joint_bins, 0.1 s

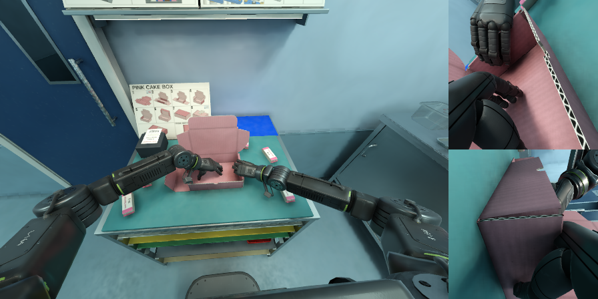R joints 40 51 -71 102 50 -8 -40, 530 -109 895, 71 16 -68, 6 95 29, 7, tips 4 26 104, 17 44 103, 3 48 104, -10 50 104, -25 55 93. L joints 57 31 -76 89 75 -48 -29, 515 22 884, 10 -1 -100, -22 97 -3, 81, tips 12 11 102, 18 -89 104, 3 -90 105, -11 -90 102, -23 -87 86. Torso joints 780. Base. Head -5 46. Camera 126 -7 1452, 69 -6 -72, -9 -100 0

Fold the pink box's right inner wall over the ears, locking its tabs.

128 128 128 128 128 128 128 14 128 128 128 128 128 128 128 128 128 127 129 128 128 128 128 128 128 128 128 128 128 128 231 128 128 128 128 128 128 128 128 128 128 128 128 128 128 128 128 128 128 128 128 128
